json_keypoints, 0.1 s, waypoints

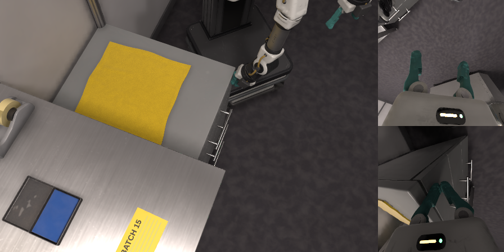R 320 -210 69, -29 -30 -91, 64 64 -41, 0. L 401 54 385, 0 0 -100, 0 100 0, 72. Camera 843 -608 1207, -35 14 -93, 39 92 -1
{"right": {"points": [355.1, -174.3, 177.8, 313.9, -216.3, 72.8, 326.8, -203.4, 64.5]}, "left": {"points": [400.9, 54.4, 504.6, 400.9, 100.2, 384.5, 400.8, 8.2, 384.7]}}

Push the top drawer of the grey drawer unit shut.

{"right": {"points": [355.9, -174.0, 177.3, 313.6, -216.6, 72.9, 326.6, -203.7, 64.3]}, "left": {"points": [399.9, 53.3, 505.1, 400.1, 99.2, 385.1, 400.0, 7.2, 385.1]}}
